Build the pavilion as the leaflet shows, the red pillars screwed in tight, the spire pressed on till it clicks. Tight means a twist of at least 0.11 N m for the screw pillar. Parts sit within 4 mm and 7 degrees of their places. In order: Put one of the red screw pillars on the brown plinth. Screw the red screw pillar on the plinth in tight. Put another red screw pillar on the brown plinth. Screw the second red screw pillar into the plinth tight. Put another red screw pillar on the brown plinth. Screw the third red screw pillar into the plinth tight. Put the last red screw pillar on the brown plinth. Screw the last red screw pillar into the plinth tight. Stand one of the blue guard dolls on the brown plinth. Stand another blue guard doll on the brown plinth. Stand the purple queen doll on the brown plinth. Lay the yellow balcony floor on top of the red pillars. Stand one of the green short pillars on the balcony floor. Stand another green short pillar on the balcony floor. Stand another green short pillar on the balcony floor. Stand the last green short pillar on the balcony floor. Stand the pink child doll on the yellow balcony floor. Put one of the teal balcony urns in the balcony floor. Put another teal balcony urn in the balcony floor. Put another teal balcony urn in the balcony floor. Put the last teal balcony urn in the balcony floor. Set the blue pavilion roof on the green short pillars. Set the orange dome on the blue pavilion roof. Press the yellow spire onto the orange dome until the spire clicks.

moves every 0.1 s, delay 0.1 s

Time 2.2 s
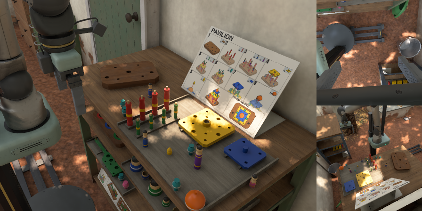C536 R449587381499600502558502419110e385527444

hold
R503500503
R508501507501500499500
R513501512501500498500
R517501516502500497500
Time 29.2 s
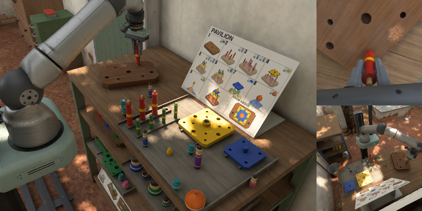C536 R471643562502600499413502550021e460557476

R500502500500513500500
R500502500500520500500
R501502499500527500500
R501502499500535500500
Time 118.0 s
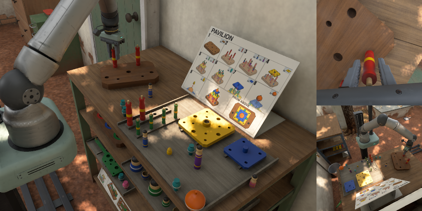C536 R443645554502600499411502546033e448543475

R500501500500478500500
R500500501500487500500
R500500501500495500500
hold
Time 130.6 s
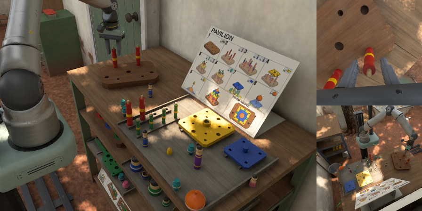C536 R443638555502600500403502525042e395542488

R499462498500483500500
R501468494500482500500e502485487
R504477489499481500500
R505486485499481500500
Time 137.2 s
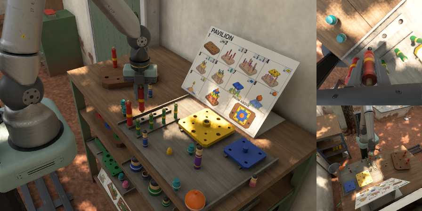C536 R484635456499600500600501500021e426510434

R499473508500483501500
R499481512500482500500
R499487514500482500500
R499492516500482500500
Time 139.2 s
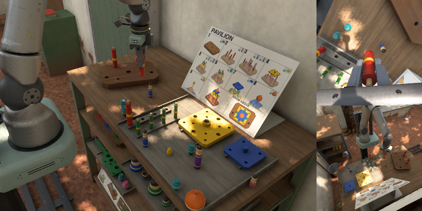C536 R482621493499600498521502598021e427512441

R500500519500483500500
R500499519500482500500
R500499519500482500500
R499499519500483500500
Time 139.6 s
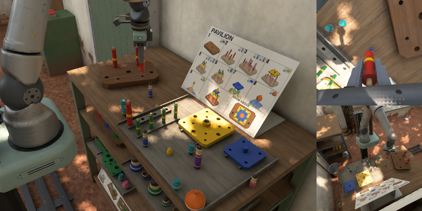C536 R481621501500600498494502600021e429514445

R499500519500483500500
R498500519501482499500
R499500519501482500500
R498499520500482500500
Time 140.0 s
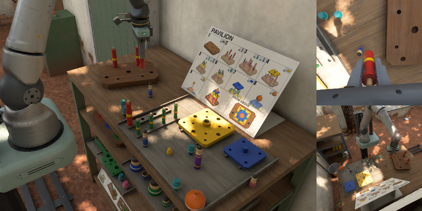C536 R480620510501600498468502595021e431516448

R499499519500483500500
R498499519500483500500
R499499518500482500500
R499500519500482500500
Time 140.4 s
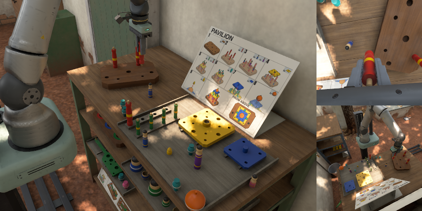C536 R480620518501600499444502583021e434519452

R500501519501483500500
R499502520500482500500
R498503520500482500500e514510507
R498507519500482500500e525513501
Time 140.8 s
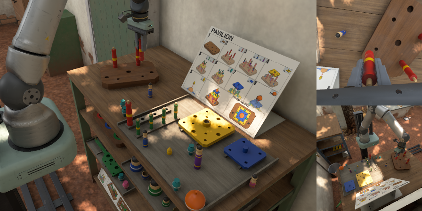C536 R479620527501600499423502564021e437522456

R500511516500484500500e532516497
R500517511501487500500e529516497
R500522505501491500500e522513499
R500521502501495500500e517511500
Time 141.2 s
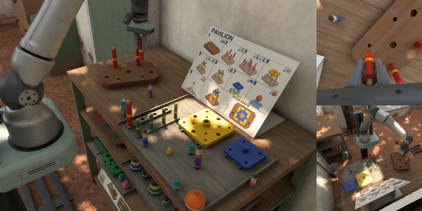C536 R478625534501600499410502543021e449529456

R500516501500498500500e514509499
R499509500500499500500
hold
hold
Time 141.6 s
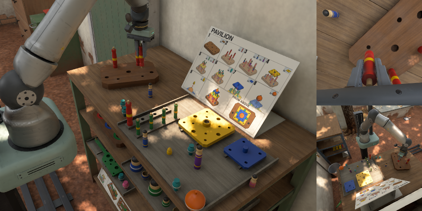C536 R478632534502600499408502539021e455533456

hold
R501503500
R501506500e506505499
R501510500
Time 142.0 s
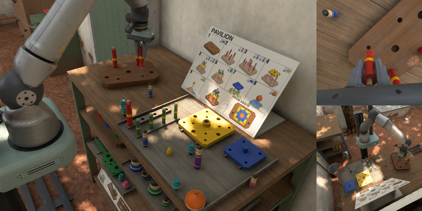C536 R478633534502600500408502539021e455533456

R501513499e510508500
R501515500
R501515500e509509501
R500511500
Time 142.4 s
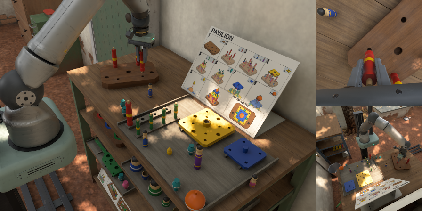C536 R479639534502600499408502539021e459536457

R501507499e507506499
R500504499
hold
R500500500
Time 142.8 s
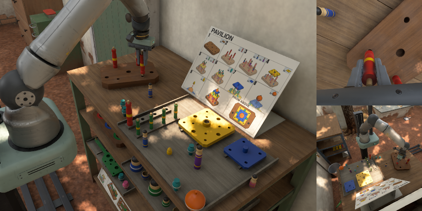C536 R479642534502600499408502539021e462539456

hold
hold
R499500500
R499501500
R499502500
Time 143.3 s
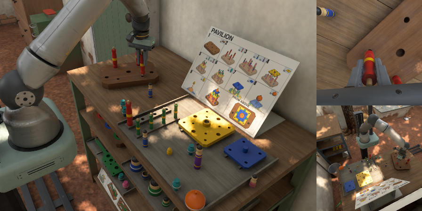C536 R479642534502600500408502539021e462539456

R500503500
R500503500
R500502501
R500501501
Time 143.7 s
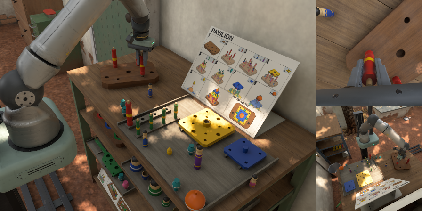C536 R479643534502600499408502539021e462539457

R500501501
hold
hold
hold
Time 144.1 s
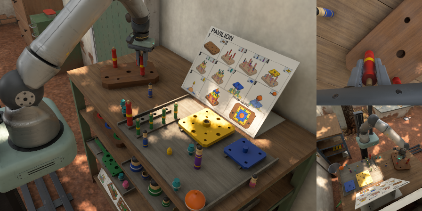C536 R479643534502600499408502539021e462539457

hold
R500500501500506500500
R500501501500514500500
R500501501500522500500
